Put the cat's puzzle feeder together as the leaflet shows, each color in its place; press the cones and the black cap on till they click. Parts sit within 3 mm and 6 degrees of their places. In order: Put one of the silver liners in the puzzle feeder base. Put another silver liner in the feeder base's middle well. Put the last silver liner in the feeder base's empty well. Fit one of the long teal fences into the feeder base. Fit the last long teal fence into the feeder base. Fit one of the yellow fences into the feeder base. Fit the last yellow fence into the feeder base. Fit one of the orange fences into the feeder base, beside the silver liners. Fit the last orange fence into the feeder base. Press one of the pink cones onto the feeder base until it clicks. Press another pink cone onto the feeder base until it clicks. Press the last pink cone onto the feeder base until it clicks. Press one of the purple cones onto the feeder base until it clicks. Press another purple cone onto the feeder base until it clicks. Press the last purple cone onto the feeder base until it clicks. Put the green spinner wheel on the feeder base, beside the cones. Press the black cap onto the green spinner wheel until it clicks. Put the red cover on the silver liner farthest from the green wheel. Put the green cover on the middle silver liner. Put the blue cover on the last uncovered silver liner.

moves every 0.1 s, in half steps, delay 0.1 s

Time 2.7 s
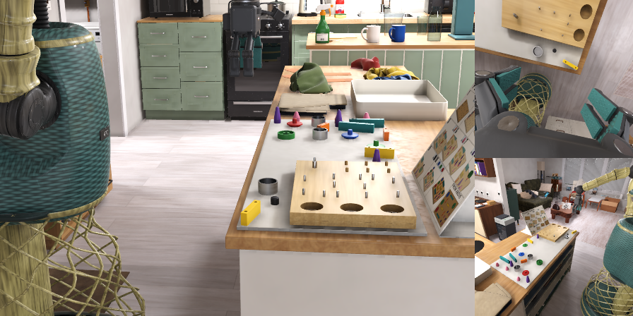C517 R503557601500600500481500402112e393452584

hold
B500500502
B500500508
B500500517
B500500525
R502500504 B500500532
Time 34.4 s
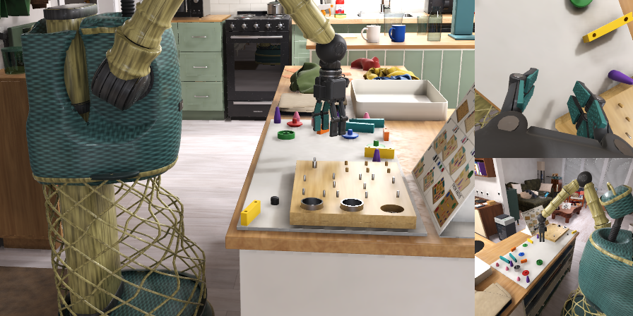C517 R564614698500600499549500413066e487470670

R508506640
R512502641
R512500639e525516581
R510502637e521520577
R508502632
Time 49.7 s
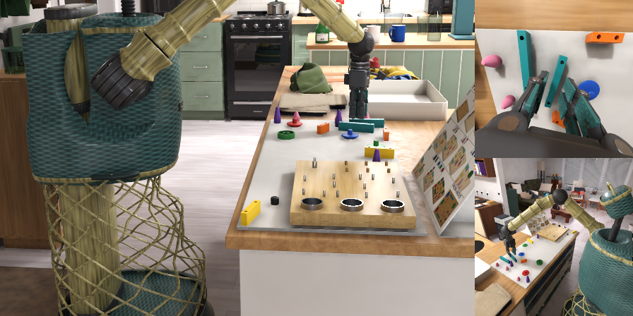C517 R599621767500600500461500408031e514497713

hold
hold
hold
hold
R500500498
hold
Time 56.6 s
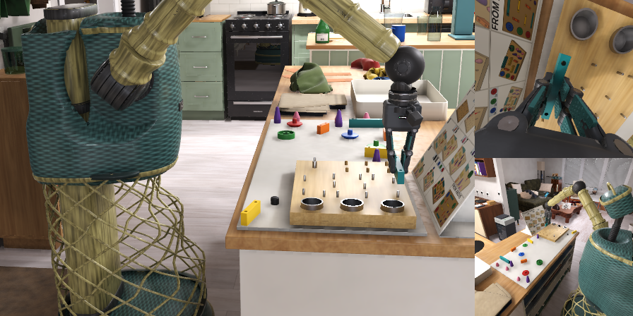C517 R591614599500600500401500513014e498490637

R500506502
hold
hold
R500498500
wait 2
R498504502
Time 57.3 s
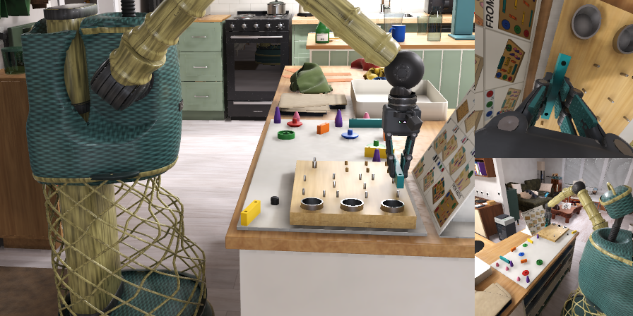C517 R591615599500600500401500513014e498490637

R498510502
R498516500
R498520500
R498522502
R498528502e504512490
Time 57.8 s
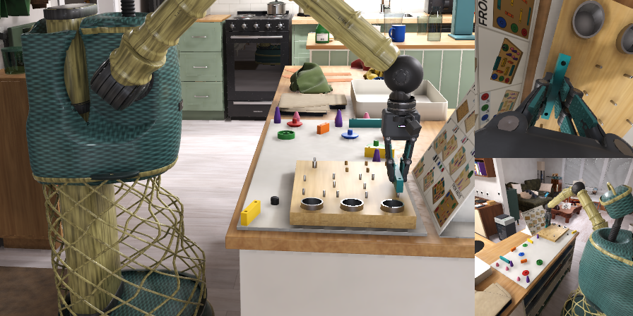C517 R591617599500600500401500513014e499491637

R498530502
hold
hold
R498516502
R496500502
R496488502
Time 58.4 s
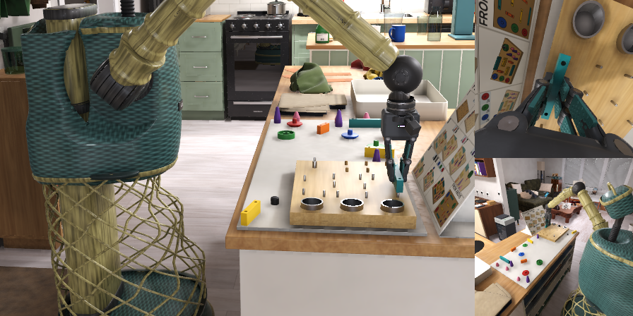C517 R591618599500600500401500513014e498491636

R498478502500500500500
R498480502
R500490504
hold
R500500500
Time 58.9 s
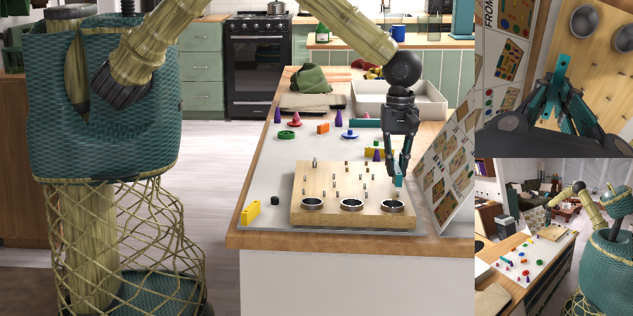C517 R590614600500600500401500513014e497490637

hold
hold
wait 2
R500498502
R500498504
hold
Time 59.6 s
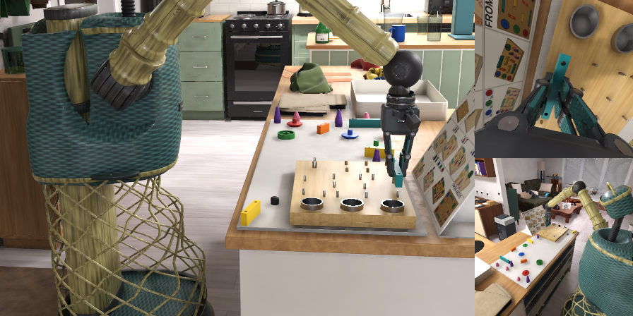C517 R590614600500600500401500513014e497490637

hold
hold
R500506500
R500514500
R500522502
R500524502
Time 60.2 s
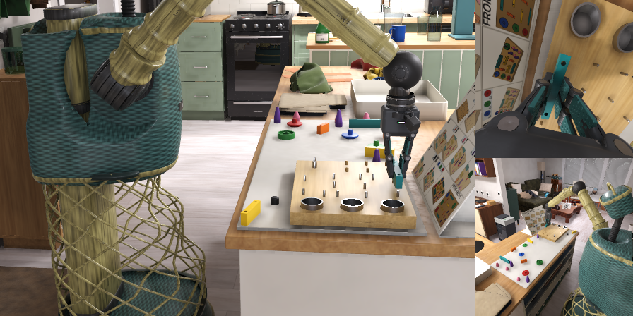C517 R590617600500600500401500513014e498491637

R500524502
R498522502
R498512502
hold
hold
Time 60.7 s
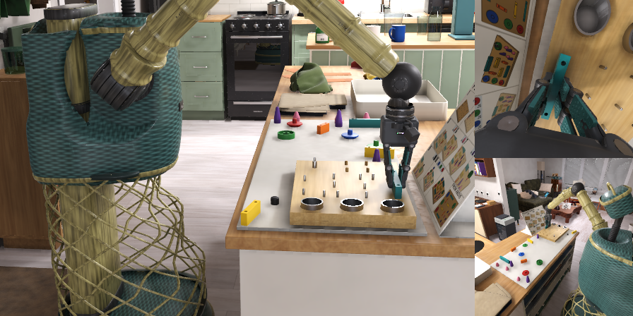C517 R590622600500600500401500513014e500493636

R498502502500500500514
R498502502500500500512
R500500502
hold
R500494502
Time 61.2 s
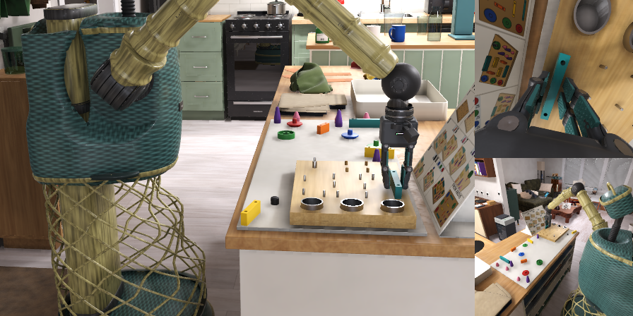C517 R590622600500600500401500513028e500493636

R500488500
R502476500
R502460502
R502456510500498500500
R501466520500494500500
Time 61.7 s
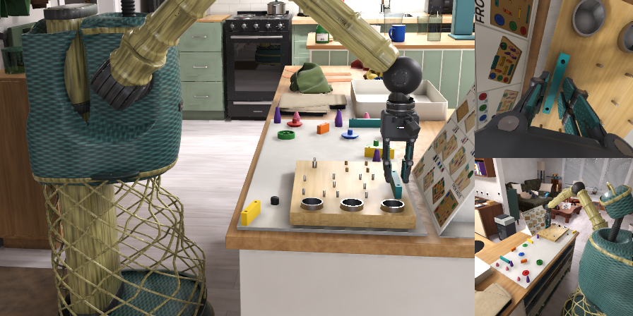C517 R590615600500600500401500513026e497489638

R502484540500490500504e492486510
R503496564500484500500
R508502590500478500500
R515508611500474500500
R517510625500470500500
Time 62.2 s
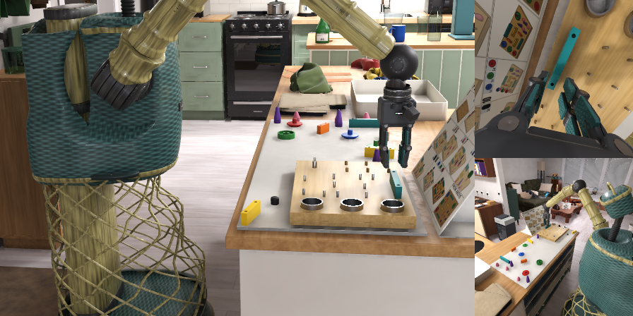C517 R592613617501600500400501498030e498486646

R513510631500466502500e510490546
R512504635500466500500
R514500639502466500500
R514500643502466500500
R512502641502466500500e514498553
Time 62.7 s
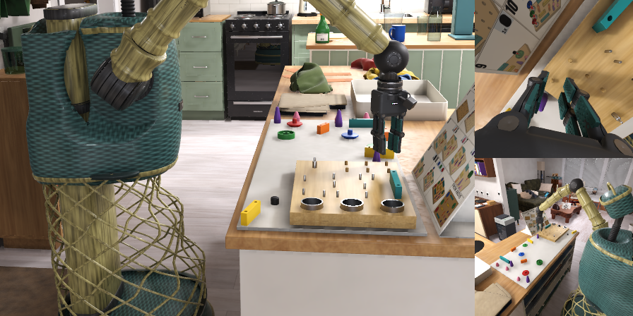C517 R596615654500600500406500467030e501483662

R512500637502468500500e514502549
R516498633502468500500e516506551
R521500631500466500500e520512551
R523502631500466500500
R519502629502466500500
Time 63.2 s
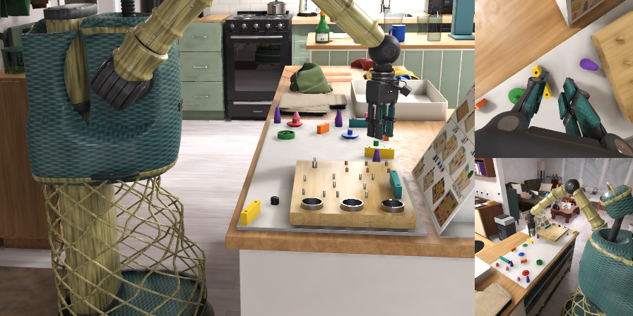C517 R600615687500600499419500441030e505484674

R515498627502466500500
R513496627502466500500
R514498635502466498500e522522553
R516502637500468498500e524528557
R516500637500468500500
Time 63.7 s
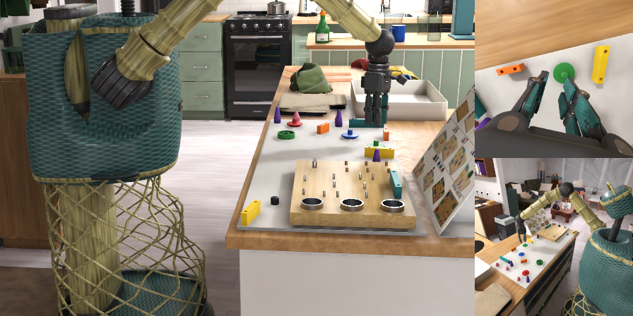C517 R605615727500600500445500417030e512491693

R516500635502466500500
R514500639502466500500
R511502631502468500500
R505502618502470498500
R502506598500476498500e514536547
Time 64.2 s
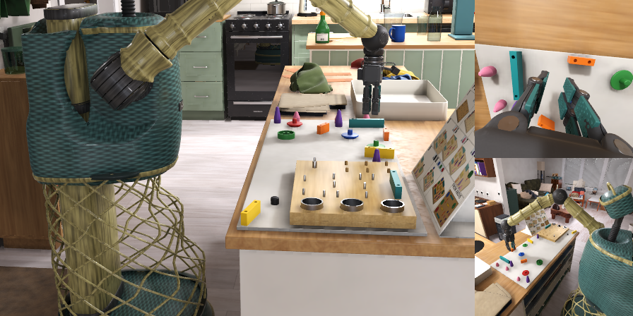C517 R608615764499600500473500404030e517502712

R505512578500482500500e517538531
R506520552502488500500e524538509
R507524530502492498500e522532495
R503522514
R500512504
